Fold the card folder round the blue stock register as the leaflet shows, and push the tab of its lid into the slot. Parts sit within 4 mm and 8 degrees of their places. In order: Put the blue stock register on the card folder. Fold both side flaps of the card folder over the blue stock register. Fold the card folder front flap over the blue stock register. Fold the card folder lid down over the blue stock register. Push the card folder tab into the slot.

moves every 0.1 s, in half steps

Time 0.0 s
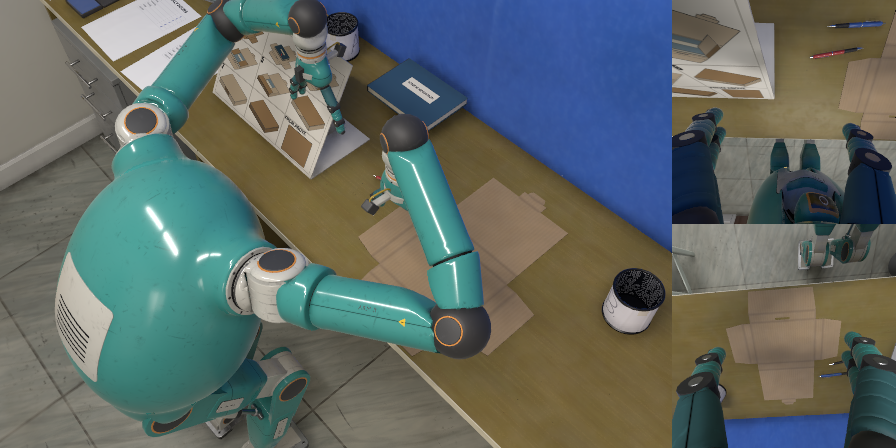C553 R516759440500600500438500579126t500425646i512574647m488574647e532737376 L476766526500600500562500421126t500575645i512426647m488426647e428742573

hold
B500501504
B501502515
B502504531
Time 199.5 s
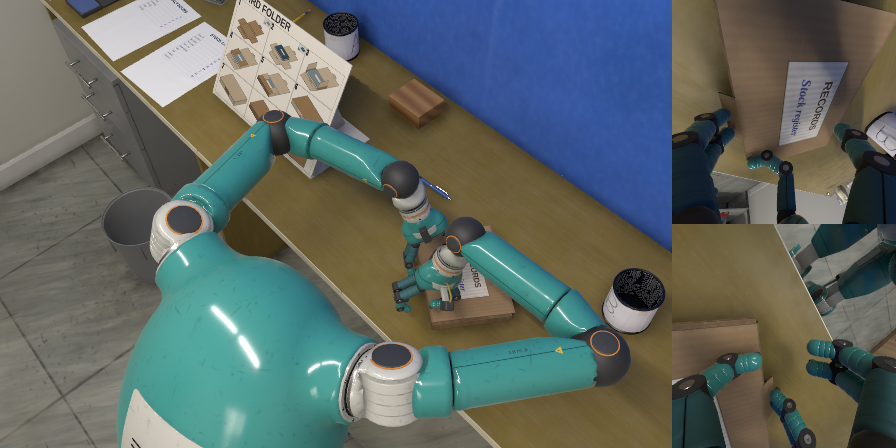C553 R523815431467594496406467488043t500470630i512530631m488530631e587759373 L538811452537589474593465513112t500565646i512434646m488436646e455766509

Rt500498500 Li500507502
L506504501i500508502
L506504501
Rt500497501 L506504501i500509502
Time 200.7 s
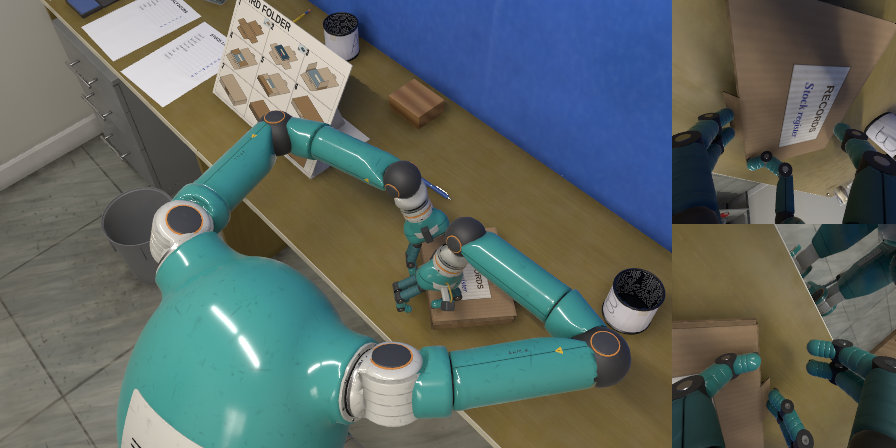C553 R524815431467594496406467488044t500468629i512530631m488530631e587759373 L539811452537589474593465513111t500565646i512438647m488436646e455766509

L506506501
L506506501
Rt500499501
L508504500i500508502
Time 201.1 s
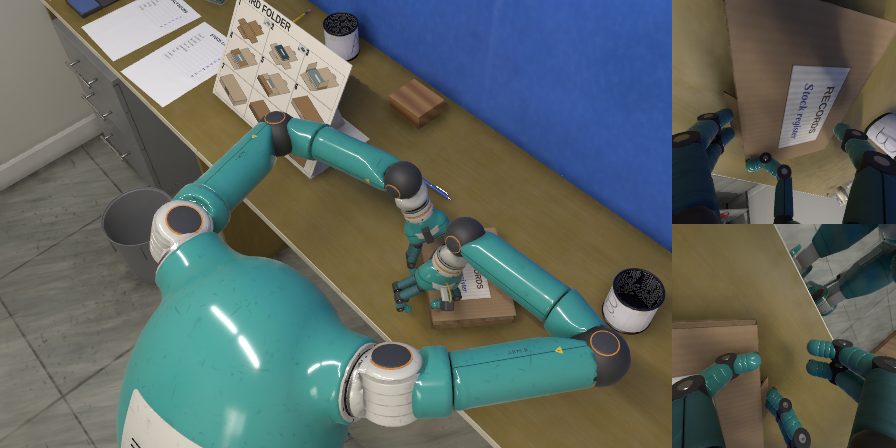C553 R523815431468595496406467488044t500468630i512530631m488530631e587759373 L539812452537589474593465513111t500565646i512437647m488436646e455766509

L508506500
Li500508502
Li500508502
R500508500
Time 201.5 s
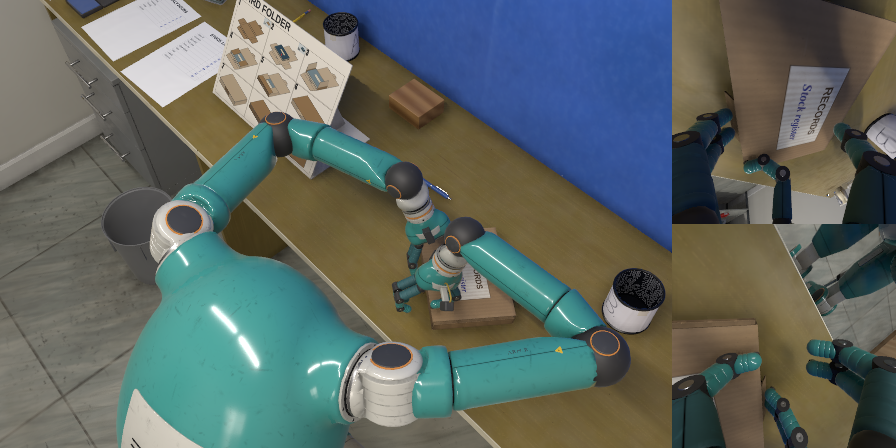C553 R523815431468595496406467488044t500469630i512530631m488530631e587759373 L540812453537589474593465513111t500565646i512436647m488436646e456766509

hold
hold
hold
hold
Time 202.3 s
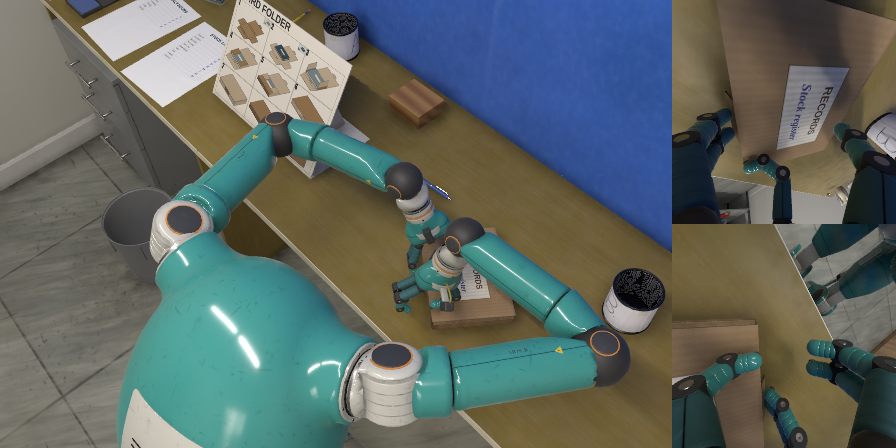C553 R523815431468594496406467488044t500469630i512530631m488530631e587759373 L540812452537589474593465512111t500565646i512437647m488436646e456767509

R500510498 L504502499500502498500
L504504499500502498500
R500512498t500498502 L504504499500502498500
R498512498 L504504499500504498500i500507501
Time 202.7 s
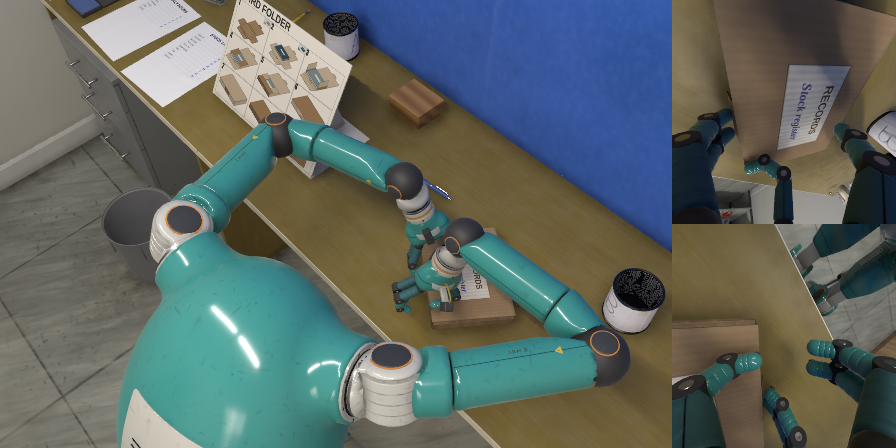C553 R523815431468595496406468488044t500469630i512530631m488530631e587759373 L540812452537589473593464511111t500565646i512437647m488436646e456767509

L504504499
L504504499500502498500i500506501
L506504499500502498500i500505501
L506504499
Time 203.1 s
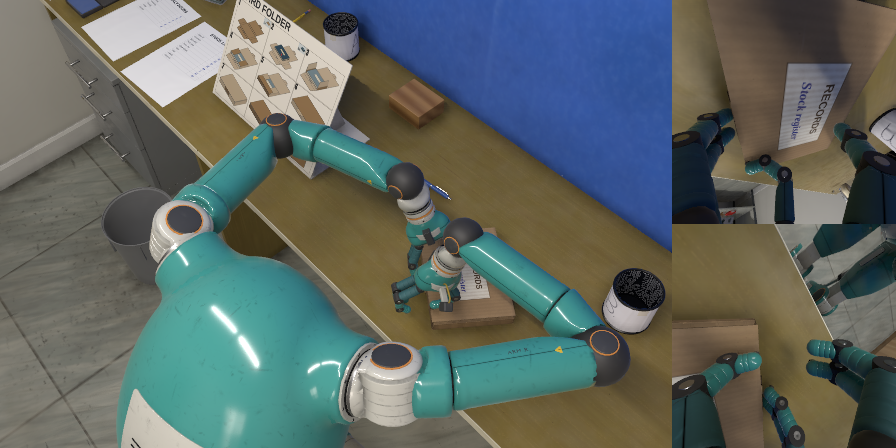C553 R523815431468595496406468488044t500469630i512530631m488530631e587759373 L540813452537589472593464509111t500565646i512437647m488436646e456767509

L506504499500502500500
L506504499500504498500i500505501
L506504499500504498500
Li500505502
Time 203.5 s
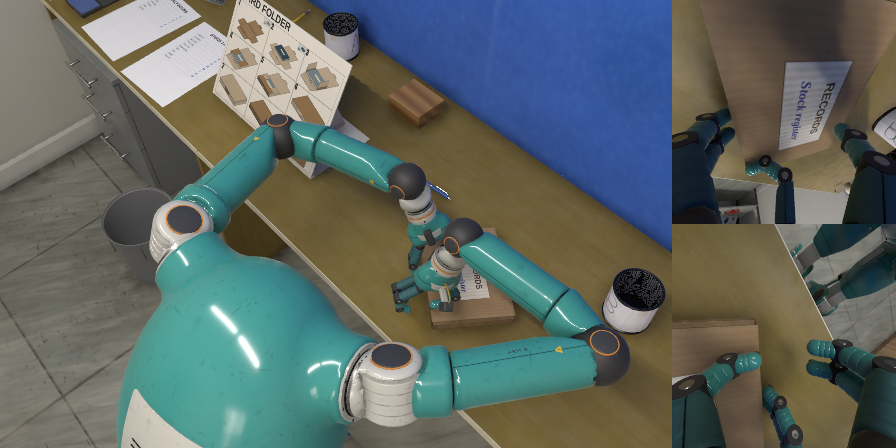C553 R523815431468595496406468488044t500469630i512530631m488530631e587759373 L540813452536589471593465507111t500565646i512436646m488436646e457767508

hold
hold
L506502501
hold
L506502501
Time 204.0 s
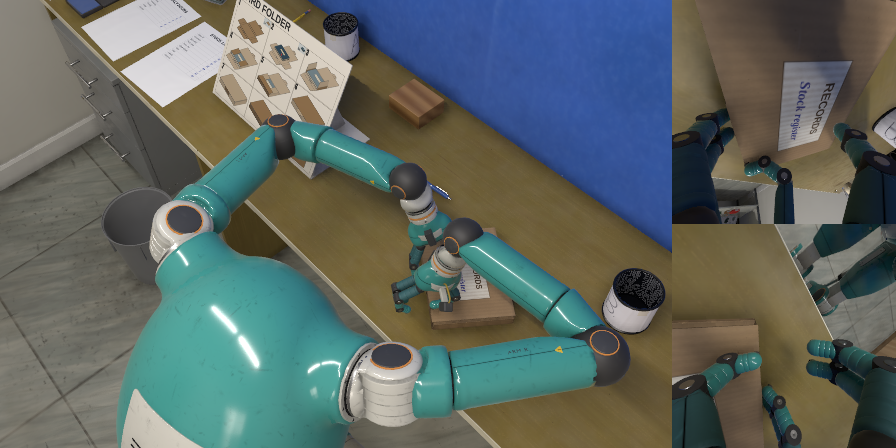C553 R523815431468595496406468488044t500469630i512530631m488530631e587759373 L541813452536589471593465507112t500565646i512435647m488436646e457768508

L506502501
hold
L506502501
Li500508502
L506502501
L509502502m500501501
hold
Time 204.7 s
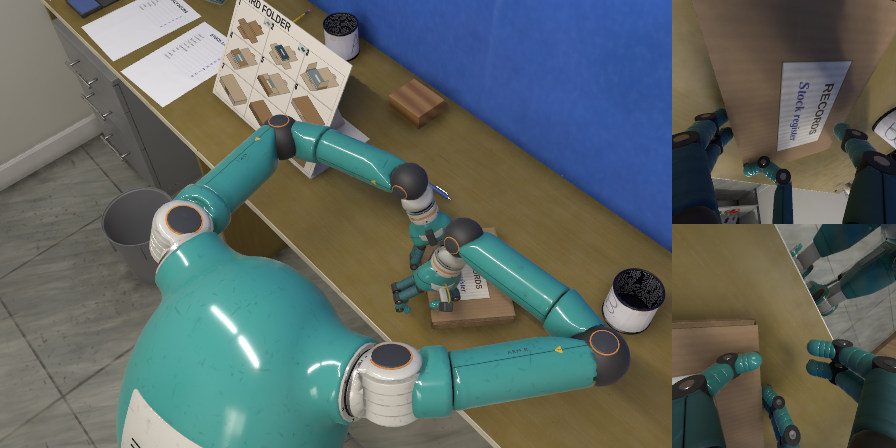C553 R523815431468595496406468488044t500469630i512530631m488530631e587759373 L541814452535589471594465507113t500565646i512434646m488435646e457768508

Li500510502
hold
Li500511502m500503501
Li500512502
hold
L504500501i500513502m500503501
L500500500m500504500
L496500501
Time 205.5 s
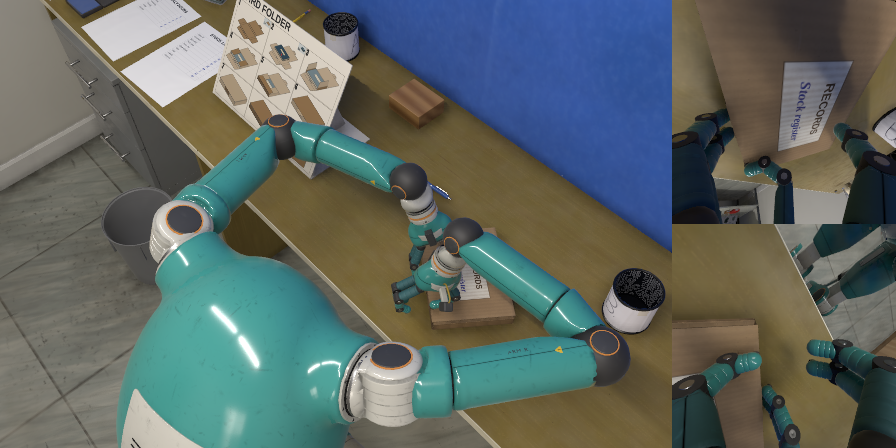C553 R523815431468595496406468488044t500469630i512530631m488530631e587759373 L540814452535589471593465507111t500565646i512437646m488437647e457768508

L494498501i500512502
L493498504i500510502m500499500
L491496506
L489494507i500505501m500498500
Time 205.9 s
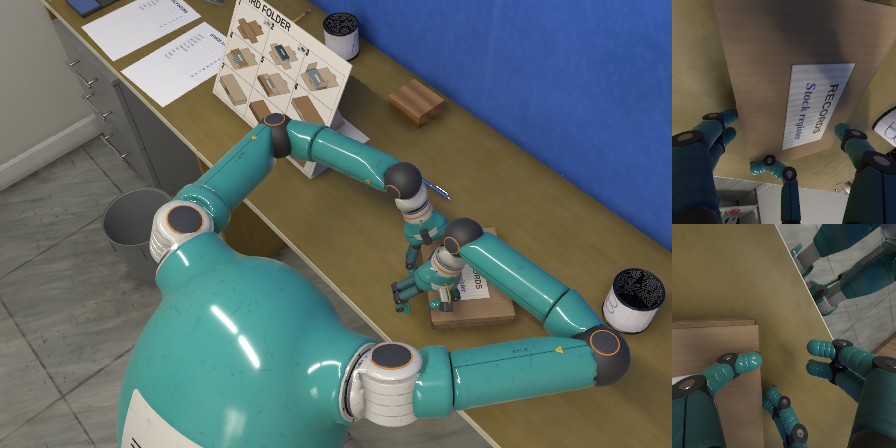C553 R523815431468595496406468488044t500469630i512530631m488530631e587759373 L538813452536589471593464507107t500565646i512443648m488437647e455768509

L487496505i500503501
L487496507i500498500m500499500
L488494509i500493499
L491494506i500492499
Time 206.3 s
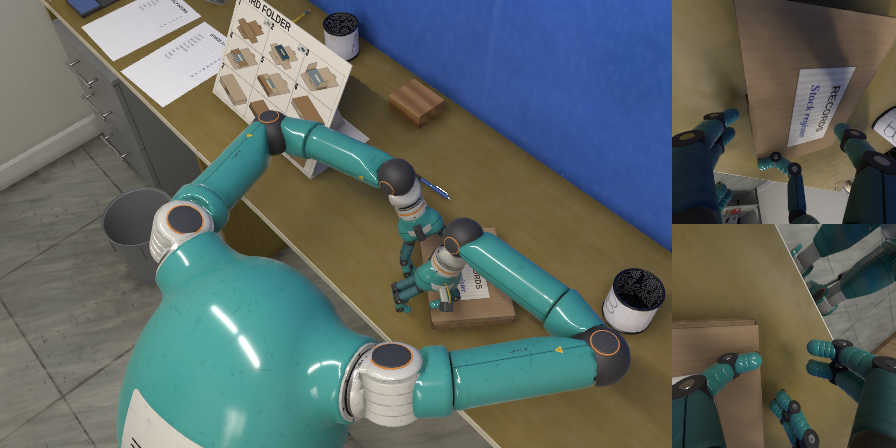C553 R523815431468595496406468488044t500469630i512530631m488530631e587759373 L535812454536589471593464507109t500565646i512441648m488436647e452767511

L495496505i500493499
hold
hold
hold
R500508498 L499502504
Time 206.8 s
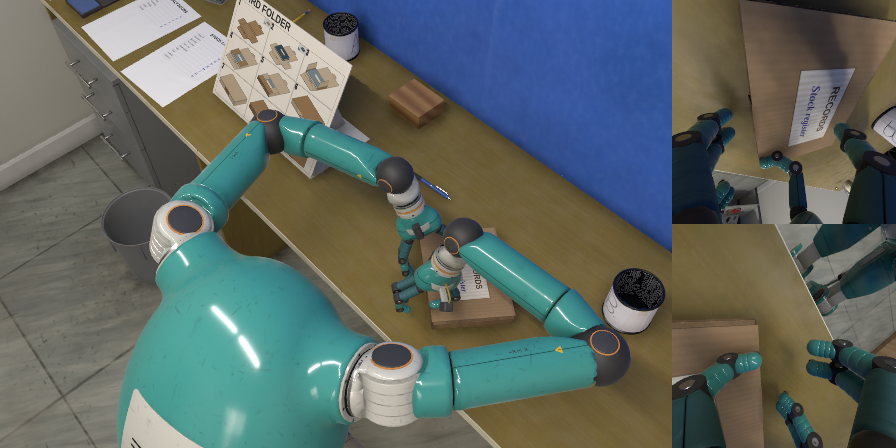C553 R523815431468595496406468488044t500469630i512530631m488530631e587759373 L535811454536589471593464507111t500565646i512436647m488436647e451767511

R500504498499502506500 L500500510500502502500
R501496496501504506500 L500500516501502504500
R501488494501506504500 L499498521501502504500
R503478493503506503500 L498498527503500505500e495486503
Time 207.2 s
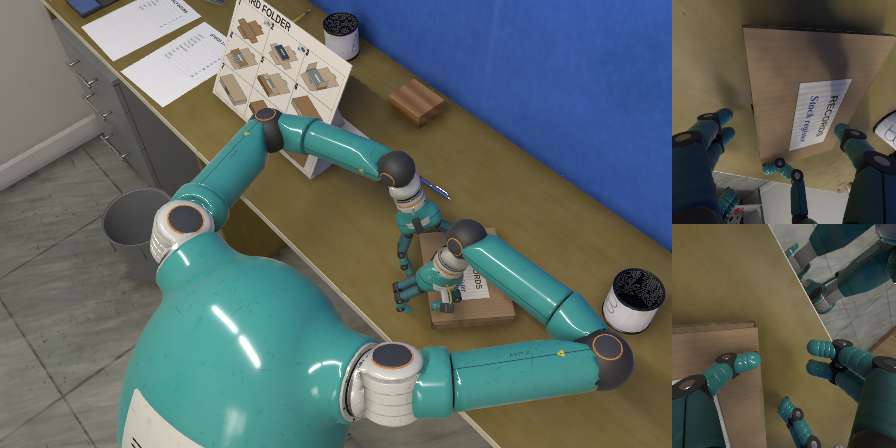C553 R523813430466594498406466490045t500467632i512530631m488530631e587758371 L535811458534590471594466505111t500565646i512436647m488436647e450766512

R505476493505508503500t500499499i500502501m500503501 L500500535504500507500
R508482490505508503500i500502500 L502500536504502507500
R509488486505508503500t500498500i500505504m500505504 L502502534502502508500
R515488486507506503500t500497502i500505504m500504504 L502500534504502507500
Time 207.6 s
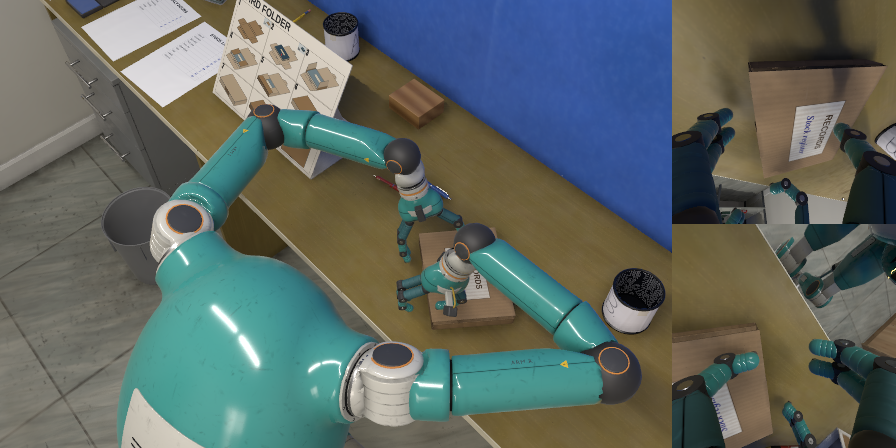C553 R525809428465593504406465495050t500466631i512533633m488534633e587754364 L535811466528592473596472504111t500565646i512436647m488436647e450764512

R521490485507506503500t500497504i500505505m500504505 L504500534504502507500
R525492482507506503500t500494507i500505506m500505506 L504502536504502507500
R526494480507506503500t500498504i500502504m500502504 L505504538504502507500
R529496481507508503500t500493509i500502507m500502507 L507504537504502509500
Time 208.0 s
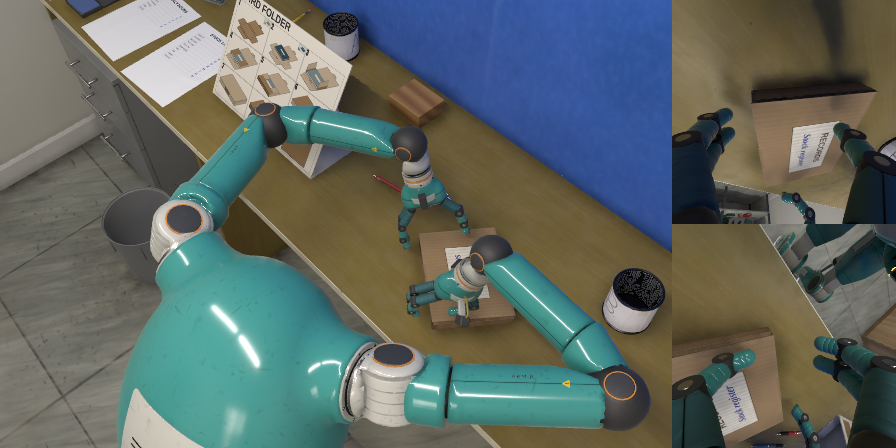C553 R531807424463592511407464497060t500461638i512539639m488539639e586750352 L535812474522594475597477501111t500565646i512436647m488436647e451762512

R529496483507508503500t500498503i500501503m500501503 L508504537504502509500
R529498485507506503500t500493507i500505506m500505506 L510506535504502509500
R528500487507506503500t500499502i500503503m500503503 L512506534504502509500
R526502488507508503500t500495503i500507504m500507504 L514506527504502509500
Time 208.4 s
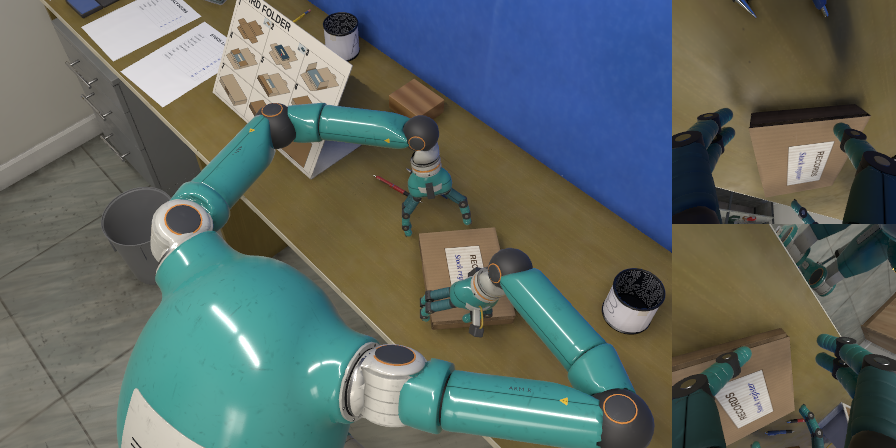C553 R536807421462591517408462500071t500455644i512543645m488543645e583745341 L537813481516596477599483499111t500565646i512436647m488436647e455761510

R524504490507510503500t500496501 L519506520504502509500
R523510493507510503500 L527512518505502511500
R526516496507510503500m500501500 L530518516505502513500
R524520499509510502500 L530520507507502513500
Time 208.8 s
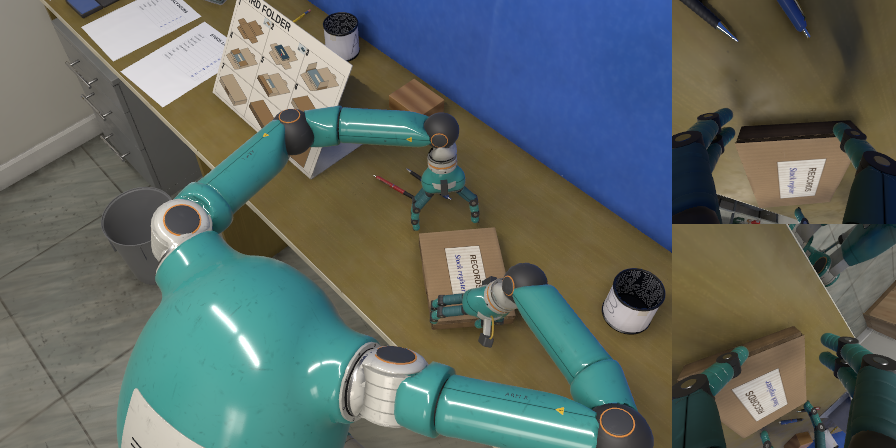C553 R542810420462589525409460505079t500451645i512548647m488548647e580742334 L543816486506598480600493497111t500565646i512436647m488436647e464760504

R521522501506510501500 L527522502507502513500
R515520503504508501500 L522522497504502509500
R510516506 L515518493501502506500
R505512505502502500500 L506514492501502504500
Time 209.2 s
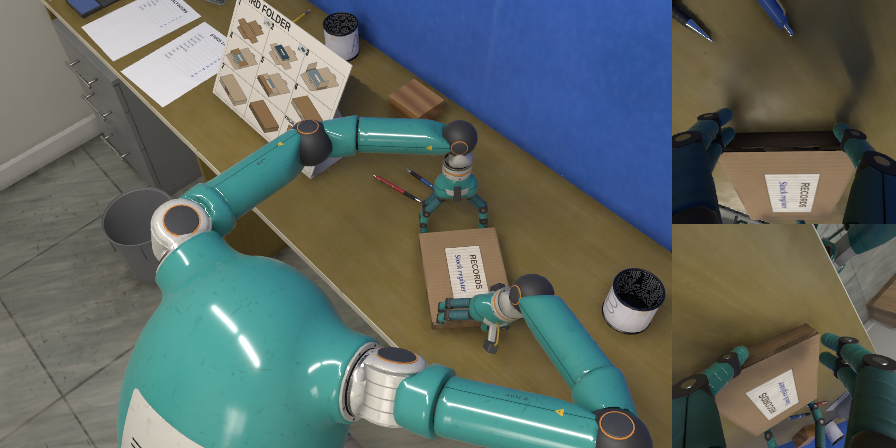C553 R545814421463588530409459508079t500451645i512548647m488548647e579741332 L547820485499598482600500495111t500565646i512436647m488436647e472761497

R501508504 L505510495
R500504502 L502504498500500502500
hold
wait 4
L502500498
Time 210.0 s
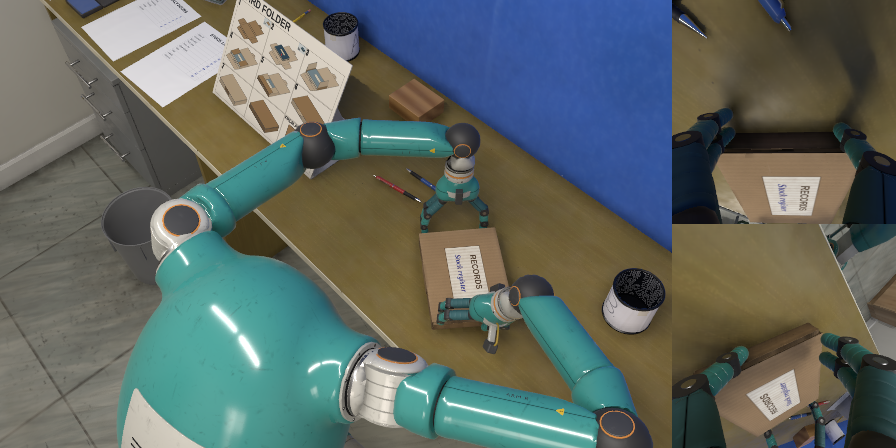C553 R545814421463588530409459508079t500451645i512548647m488548647e579742333 L547821484498598482600502495111t500565646i512436647m488436647e474761495

R500500502
R501500504
R501500504 L500500498
R501500504
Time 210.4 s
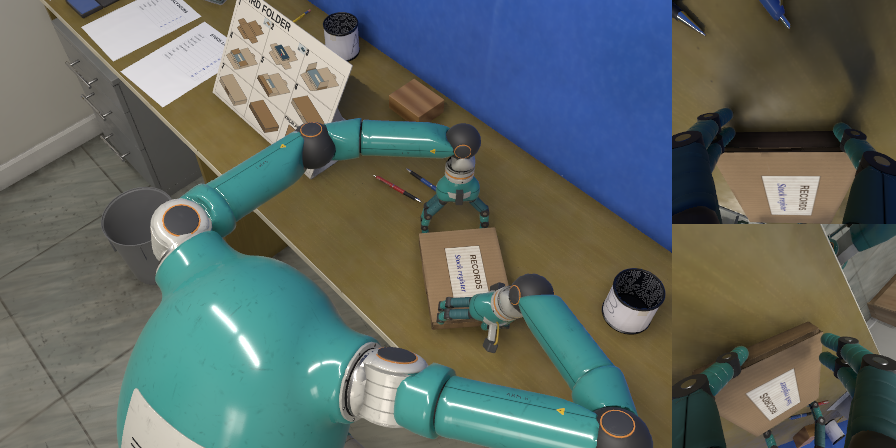C553 R545814422463588530409459508079t500451645i512548647m488548647e580742333 L547821484498598482600502495111t500565646i512436647m488436647e474761495

R499498504
R499498504
R501500504
R501500504
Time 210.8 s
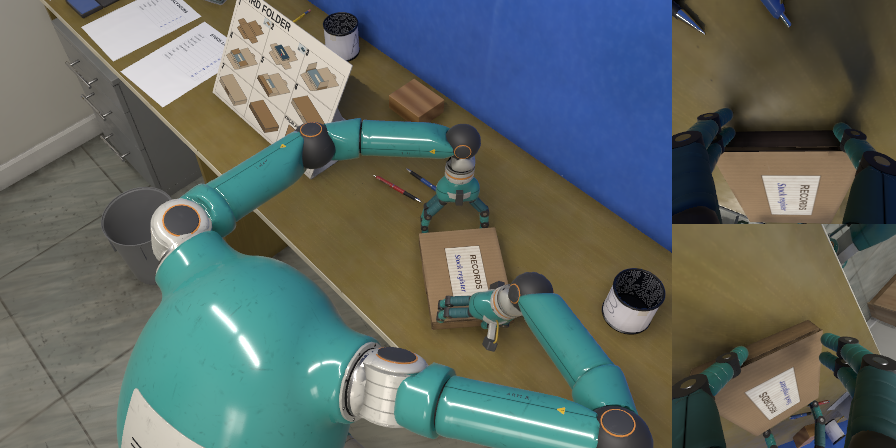C553 R545814422463588530409459508080t500451645i512548647m488548647e580743334 L547821484498598482600502495111t500565646i512436647m488436647e474761495

R501498504
R501498506
R499500506
hold
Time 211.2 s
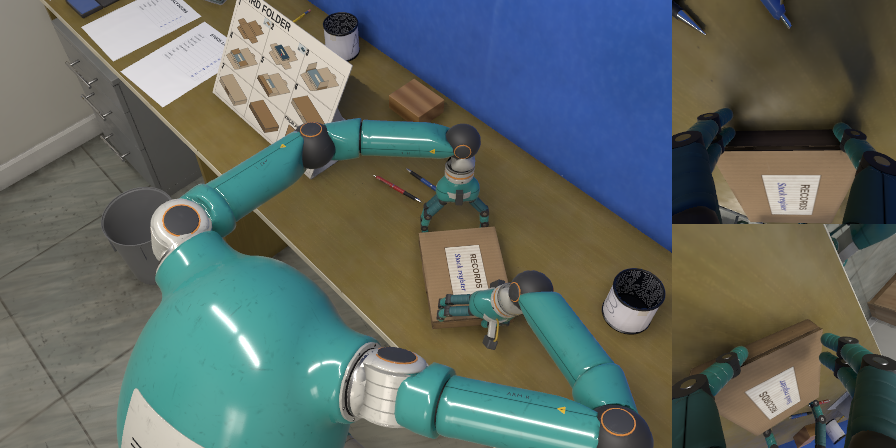C553 R546814423463588530409459508080t500451645i512548647m488548647e580744335 L547821484498598483600502495111t500565646i512436647m488436647e474761495

R499500504t500501500
hold
hold
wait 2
R499498504
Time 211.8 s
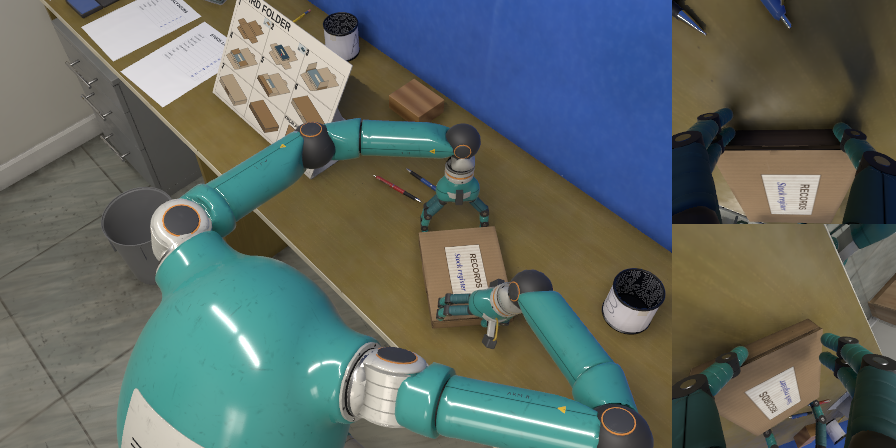C553 R545814424463588530409459509080t500451645i512548647m488548647e581744335 L547821484498598483600502495111t500565646i512436647m488436647e474761495

R499498506t500501501
Rt500502501
R501500506 Lt500501499
Rt500502500
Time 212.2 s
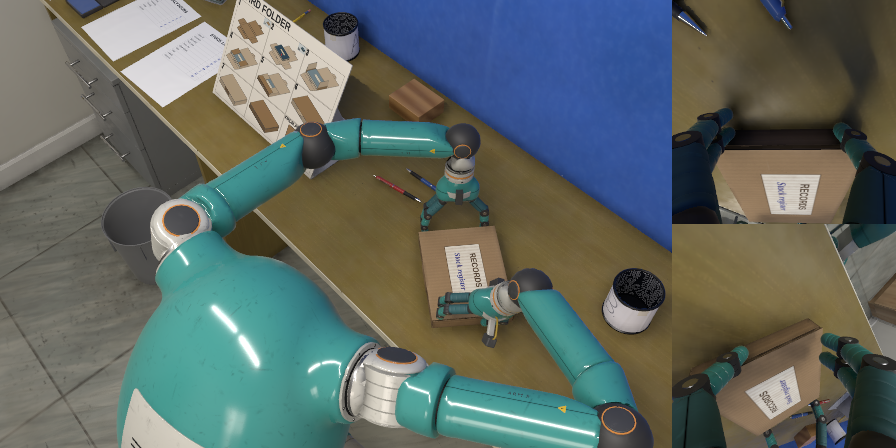C553 R545814424463588530409459509079t500451646i512548647m488548647e581744335 L547821484498598483600502496111t500565645i512436647m488436647e474761495

R499500506
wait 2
Lt500501500
hold
Lm500500499
hold
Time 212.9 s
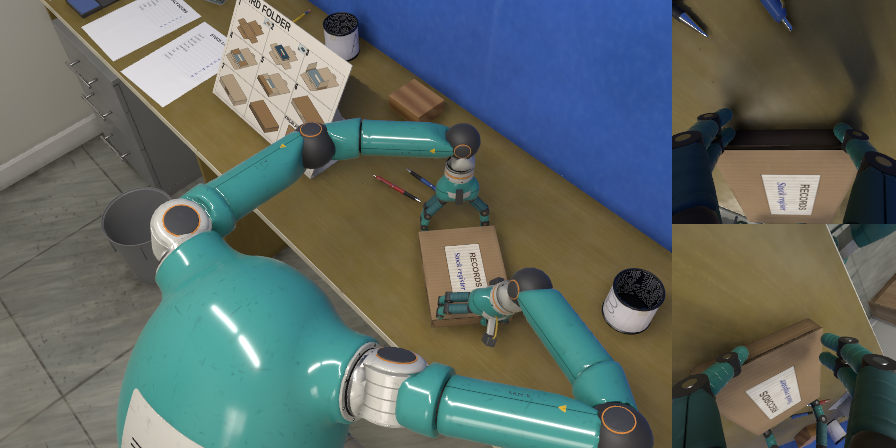C553 R545814424463588530409459509080t500451646i512548647m488548647e581744336 L547821484498598483600502496112t500565645i512436647m488436646e474761495

R499500506 L501500496
Lt500501501
R499500506 L501500494
L503500493
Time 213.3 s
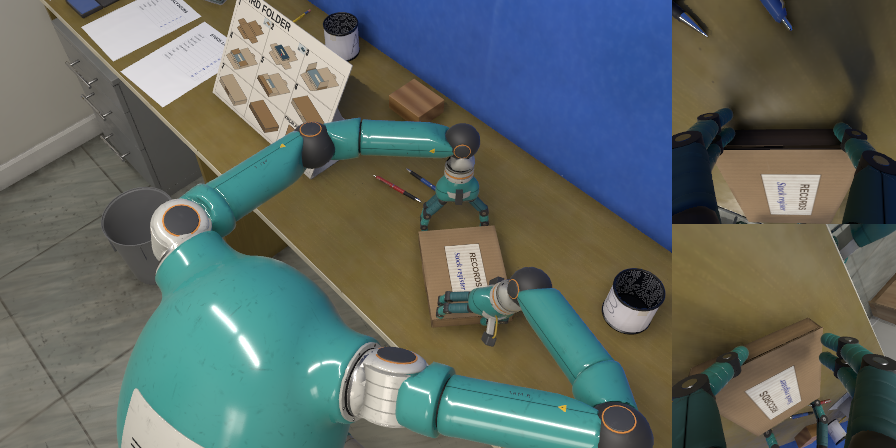C553 R545814425463588530409459510079t500451646i512548647m488548647e581745336 L547821484498599483600501496112t500565646i512436647m488436646e474761495

R499500506 L503502493m500500501
R498500509t500501499
L500502492t500501499m500500501
R500498508
